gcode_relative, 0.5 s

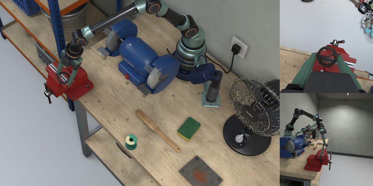R 539 228 177, 32 13 -94, 81 -56 19, 54. Camera 221 1252 1619, 0 -56 -83, -100 -5 3

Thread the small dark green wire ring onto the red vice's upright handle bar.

G91 G1 X82.2 Y6.1 Z5.5 A8.5 B-1.0 C-17.9 S50.7
